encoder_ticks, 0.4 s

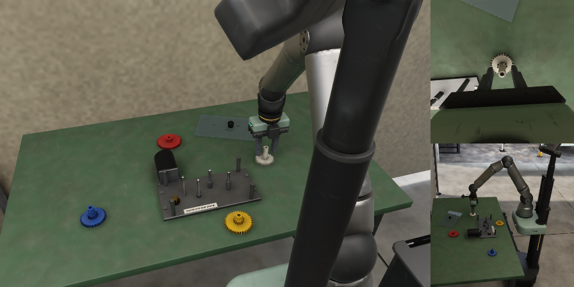R joints 4 26 -2 112 1 42 -7, 508 -45 43, 0 0 -100, 1 -100 0, 40. Torso joints 496. Base. Camera -287 332 750, 76 -20 -62, -26 -97 0
2091,2347,2025,3322,2063,2524,1968,40,496,0,0,2048

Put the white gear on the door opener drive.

2091,2352,2025,3323,2063,2518,1967,40,496,0,0,2048
